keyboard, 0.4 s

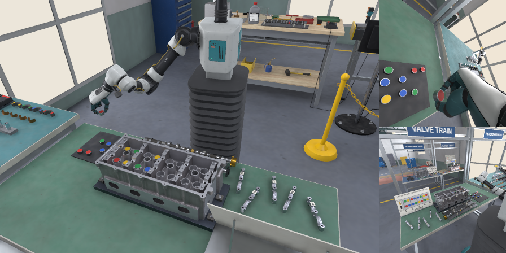R -456 653 1098, -11 96 27, -92 0 -40, 12, tips 15 28 124, 15 65 125, 7 45 63, -10 43 56, -22 42 51. Base. Camera 853, -1 57 82, 100 3 0

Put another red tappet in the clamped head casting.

> a1 w2 x12 B 1 6 1.7
